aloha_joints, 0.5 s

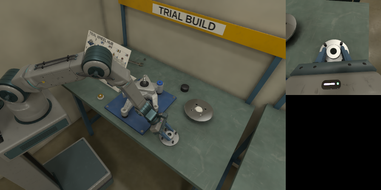R joints 44 65 7 93 -134 30 -29, 539 -470 33, 31 -63 -71, -90 -43 -1, 47. Torso joints 605. Base. Camera 94 -734 882, 46 50 -73, 74 -67 1
[0.770, 1.139, 0.129, 1.624, -2.346, 0.526, -0.503, 0.43, 0.605, 0.000, 0.000, 0.000]

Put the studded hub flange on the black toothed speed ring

[0.756, 1.024, 0.113, 1.696, -2.297, 0.462, -0.551, 0.34, 0.606, 0.000, 0.000, 0.000]
